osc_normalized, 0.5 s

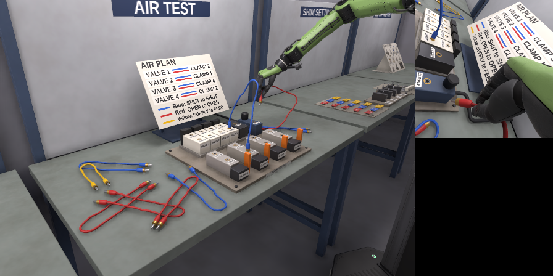R 410 -595 1030, 17 -12 -98, 98 -7 18, 0, tips 21 41 125, 21 59 127, 6 34 91, -10 40 107. Base. Camera 1030 623 1361, -25 -88 -39, -96 27 0

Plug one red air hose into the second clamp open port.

[0.020, 0.012, 0.065, -0.156, 0.021, 0.417, 1.00, 0.000, 0.000, 0.000, 0.000, 0.000, 0.000, 0.000, 0.000, 0.000, 0.000, 0.000, 0.000, 0.000, 0.000, 0.000]
